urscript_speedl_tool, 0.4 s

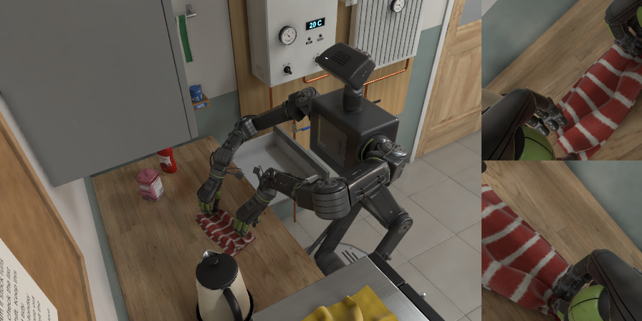R -207 1070 1033, 1 100 0, -68 0 -74, 0, tips 16 44 122, 20 59 126, 4 57 125, -13 51 121, -28 53 109. L -69 1034 905, -1 100 -1, 91 1 41, 37, tips 16 -23 124, 21 -74 125, 4 -76 125, -13 -76 122, -28 -78 109. Base. Camera 2002, -6 62 78, 100 9 0

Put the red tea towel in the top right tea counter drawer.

speedl(in_tool([-0.002, 0.001, 0.001, 0.03, -0.01, -0.04]), a=5) # right
rq_move(255) # right
set_thumb([0.000, 0.000, 0.000]) # right
set_index([0.000, 0.000, 0.000]) # right
set_middle([0.000, 0.000, 0.000]) # right
set_ring([0.000, 0.000, 0.000]) # right
set_little([0.000, 0.000, 0.000]) # right
speedl(in_tool([0.003, 0.013, 0.050, 0.06, 0.01, -0.15]), a=5) # left
rq_move(154) # left
set_thumb([-0.003, 0.027, 0.005]) # left
set_index([0.000, -0.009, 0.004]) # left
set_middle([0.000, 0.002, 0.004]) # left
set_ring([0.000, 0.003, 0.000]) # left
set_little([0.000, 0.000, 0.000]) # left
set_base([0.000, 0.000, 0.000])
